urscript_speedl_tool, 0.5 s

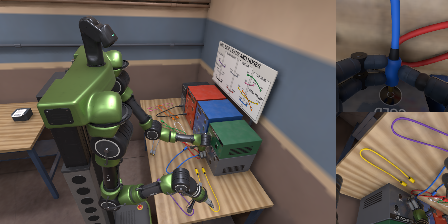R 182 838 483, 17 93 34, -89 0 45, 126, tips 0 -75 145, 12 74 147, -12 74 147. L 295 1020 927, 14 99 2, -19 1 98, 11, tips 0 15 128, 12 -13 130, -12 -13 130. Base. Camera 1061, 2 56 83, 100 -4 0

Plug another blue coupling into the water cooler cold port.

speedl(in_tool([0.000, 0.000, 0.000, 0.00, 0.00, 0.00]), a=5) # right
rq_move(0) # right
set_thumb([0.000, 0.000, 0.000]) # right
set_index([0.000, 0.000, 0.000]) # right
set_middle([0.000, 0.000, 0.000]) # right
speedl(in_tool([-0.007, 0.000, 0.002, 0.00, 0.00, 0.00]), a=5) # left
rq_move(255) # left
set_thumb([0.000, 0.000, 0.000]) # left
set_index([0.000, 0.000, 0.000]) # left
set_middle([0.000, 0.000, 0.000]) # left
set_base([0.000, 0.000, 0.000])
